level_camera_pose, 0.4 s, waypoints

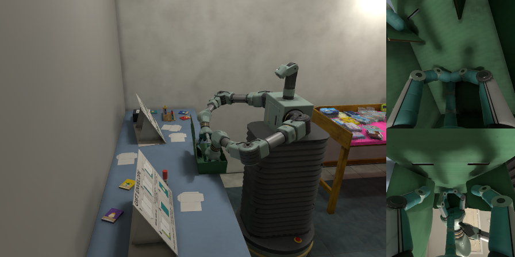R 94 835 1607, 9 62 -78, 89 -40 -22, 89, tips 0 -53 147, 47 26 148, -44 26 147. L 92 892 1510, -24 92 31, 96 17 23, 0, tips 0 6 132, 5 -3 132, -5 -3 132. Base. Camera 896, 0 40 92, 100 0 0
R524709652509562422589460478089t500500500i500500500m500500500 L523723628476592531596517523000t500500500i500500500m500500500 B500500500

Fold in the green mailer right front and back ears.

R523707653509558419589460480142t500465496i531520494m480512500 L523726628477592532596516523008t500487489i481510483m518510484
